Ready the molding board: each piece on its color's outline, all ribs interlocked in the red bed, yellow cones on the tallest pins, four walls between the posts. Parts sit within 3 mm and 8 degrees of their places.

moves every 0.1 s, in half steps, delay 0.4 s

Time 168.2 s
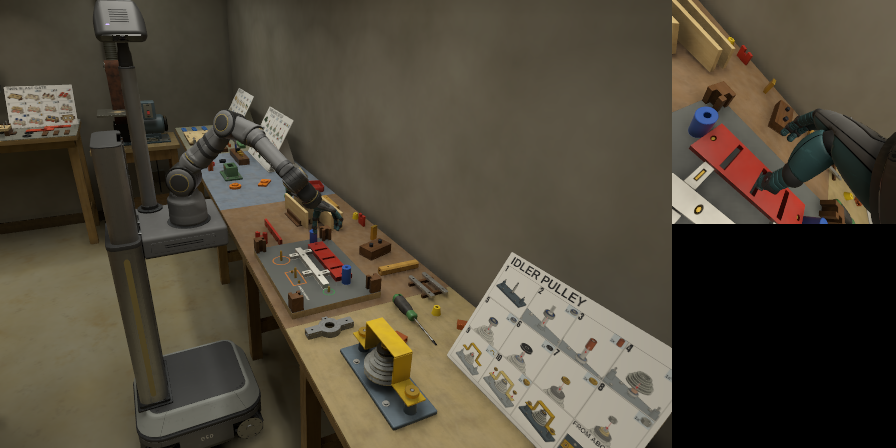C525 R494662580502600500589499545062t512503605i518577606m503578605e415585611

R459496635500494500500t500506500i500497501m500497500
R461496634500494500500t500499500i500499500m500499500
R461496634500492500500t500504500i500496500m500498500
R459494632t500498500i500502500
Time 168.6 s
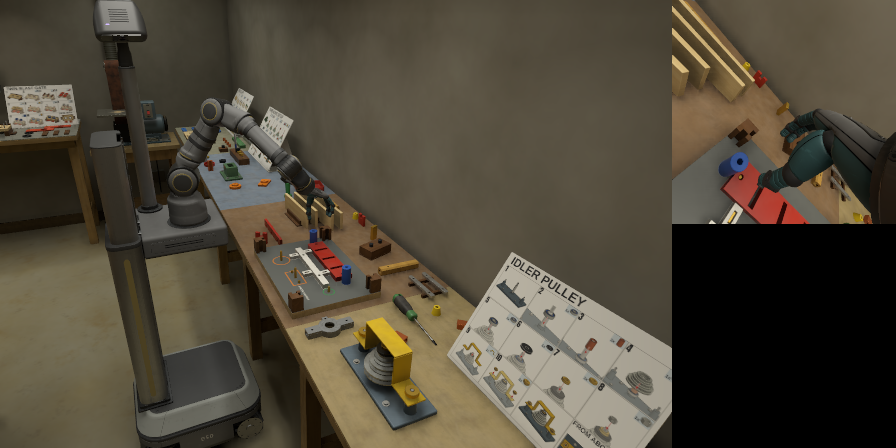C525 R488659600501600500588499547059t512504605i518575605m503576605e404577617

R461494634501494502500t501500500i500502500
R461494634501494502500t500505500i500498500m500497500
R459494635501494502500t500500499i500498500m500499500
R459494635500494500500
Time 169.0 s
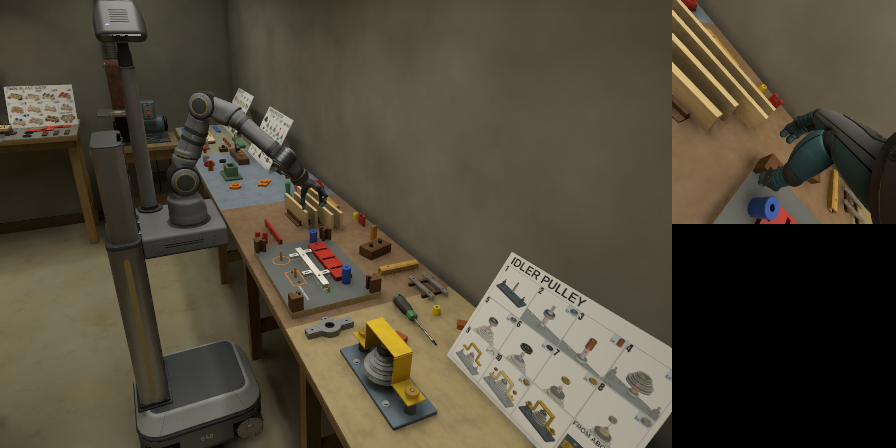C525 R481659621502600500587499550055t512506605i518574606m503574605e394573620

R459494635500494500500t500501500i500501500m500498500
R459494635500494500500t500507500i500497500m500497500
R459496635500494500500t500501500i500498499m500499500
R459494635500494500500
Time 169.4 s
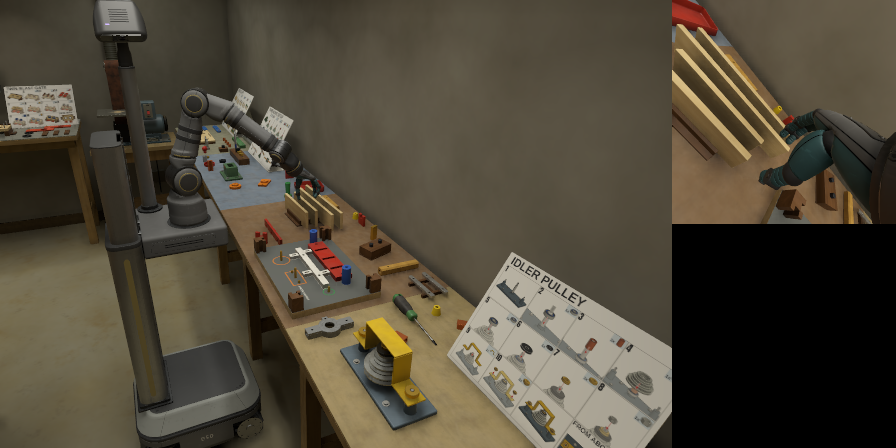C525 R476658639501600500585499552052t513508605i518574606m503572605e387571621

R459494635501494502500t500498500i500498500m500499500
R459492635503494501500i500499500m500499500e489510551
R458494633501494502500m500499500
R457494631502494499500t500505500i500497500m500499500
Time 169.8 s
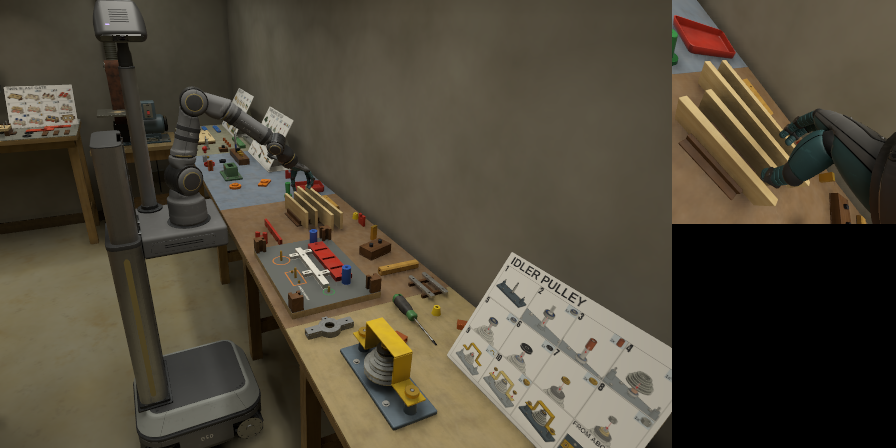C525 R468657662501600499583500555046t513511605i518571606m504570605e384571624

R457494631500494500500t500501500i500498500m500499500
R459494632t500504500i500497500m500498500
R459494632500494500500t501500500i500499500
R461502631502494499500t501500500
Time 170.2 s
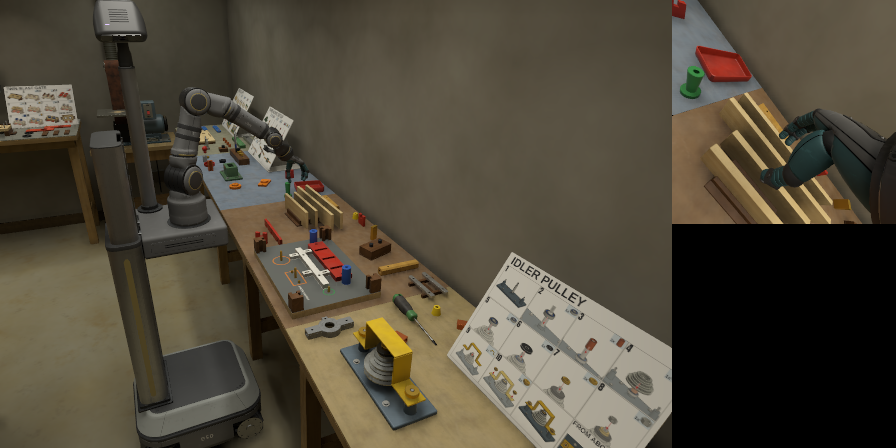C525 R462657683500600500581500558047t513509604i518570605m504569605e383572631

R461514624502494499500t500501500i500499500
R467532607t499500500m500499500
R475550587
R484564565
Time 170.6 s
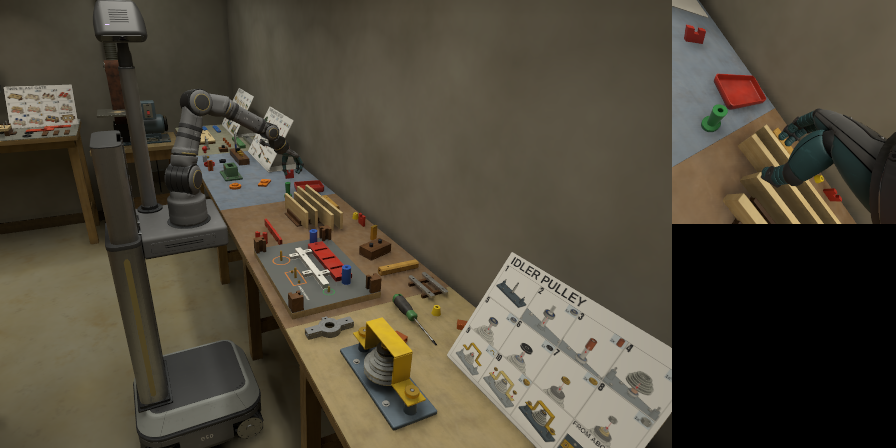C525 R455656704500600499580500560042t513512605i517567605m504568605e381576642

R490570546
R496562529
R500548517
R500530507
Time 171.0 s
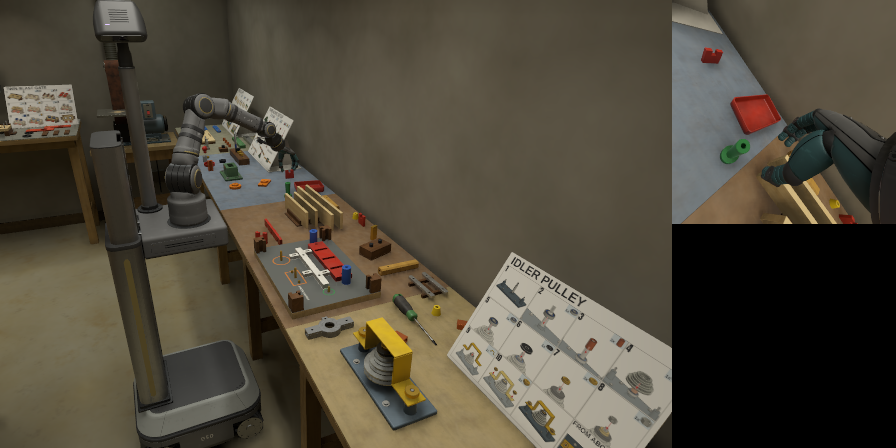C525 R450658720501600499578500562042t513512605i517566605m504567605e380582653

hold
R502504499500498500500
hold
hold
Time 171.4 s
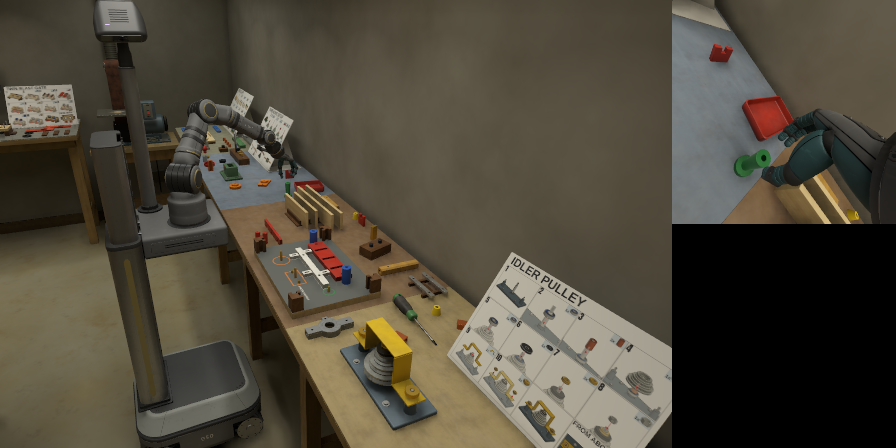C525 R448669728501600499578500562041t512512605i517566605m504567605e381588659

hold
hold
hold
hold
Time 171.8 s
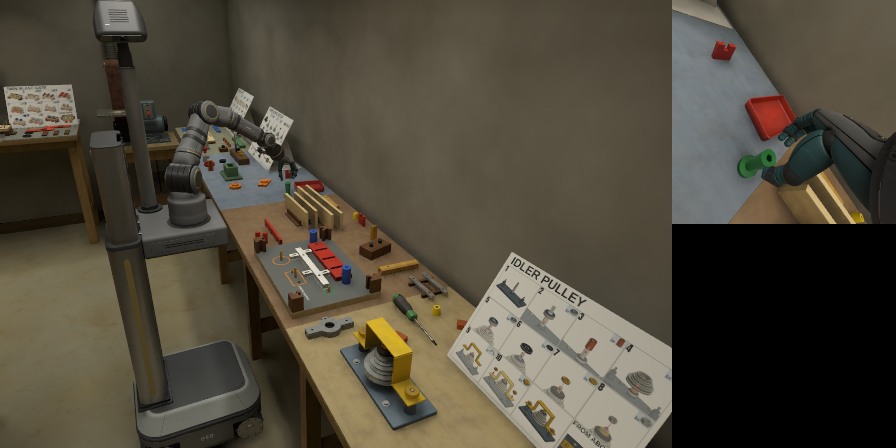C525 R448671729501600499578500563041t512512605i517566605m504567605e381588660

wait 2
R503512498
R503524498
R503534498
R502538499
R501536497
R502534496
hold
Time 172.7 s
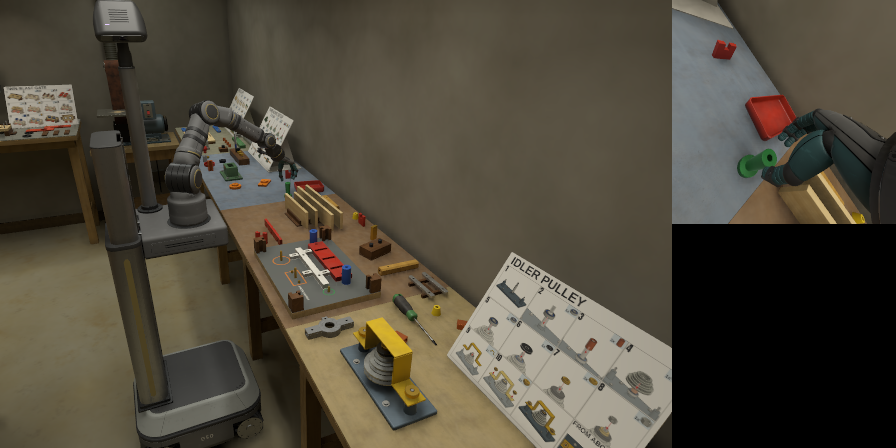C525 R448673729501600499578500563041t512512605i517566605m504567605e382589661

hold
R501504497
Rt500503500i500497500m500497500
Rt500505500i500495500m500495500
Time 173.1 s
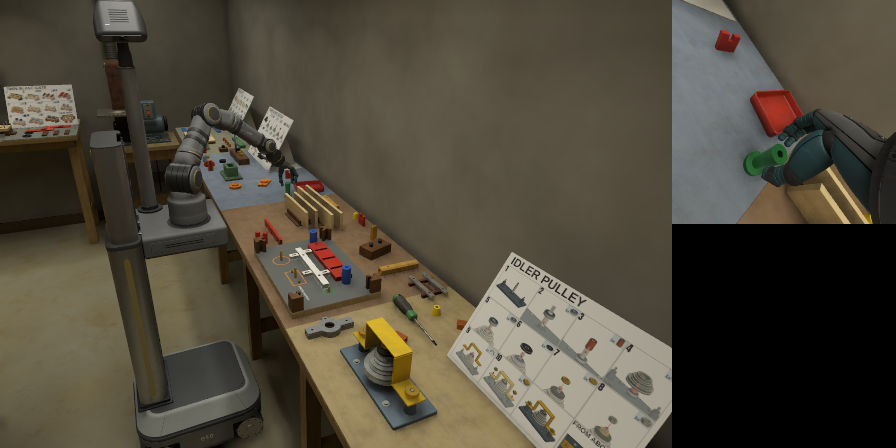C525 R448678729501600499578500563041t512512605i517566605m504567605e383591662

Rm500495500
Rt500504500i500495500m500495500
Rt500504500i500495500m500495500
Rt500504500i500495500m500495500
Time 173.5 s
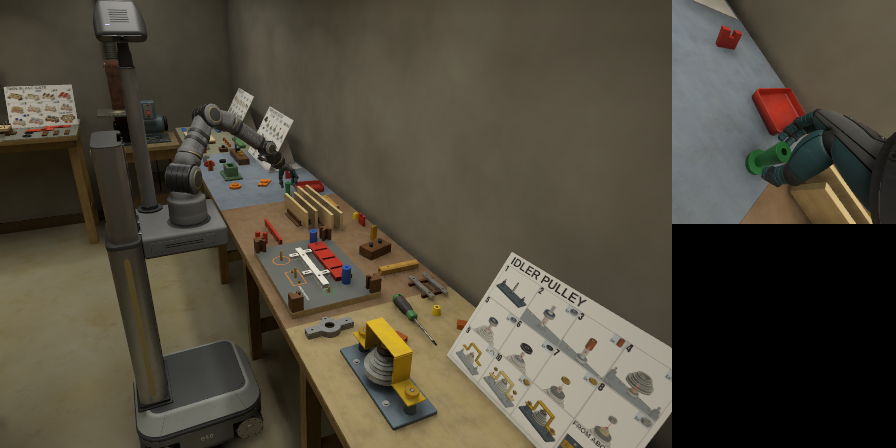C525 R448680728501600499578500563041t512513605i517566605m504566605e383592663

Rt500504500i500495500m500494500
Rt500504500i500495500m500494500
Rt500505500i500495500m500494500
Rt500505500i500494500m500494500
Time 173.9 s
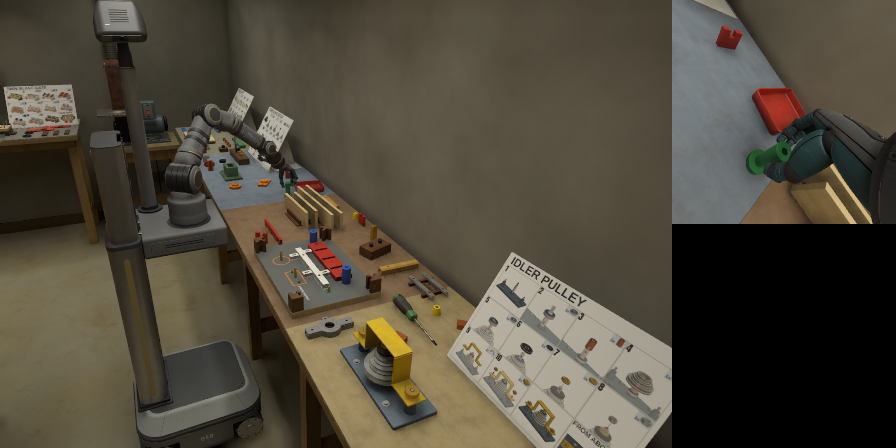C525 R448680728501600499578500563031t513517605i517561605m504561605e383592663

Rt500501499i500499499m500499499
Rt500506499i500497499m500498499
R502500499t501510497i500496498m500498498
hold
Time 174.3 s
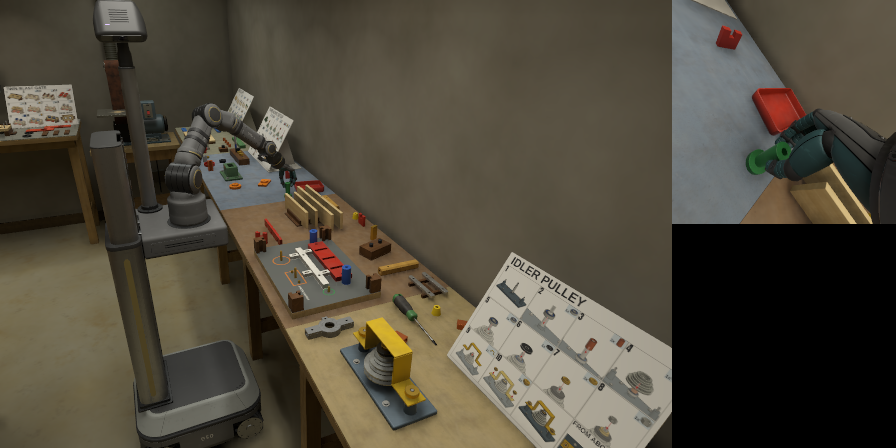C525 R448680728501600499578500563020t513522605i517554606m504554606e383592663

Ri500494499m500496499
Rt500507499i500495499
Rt500505499m500496499
R502496499i500496499
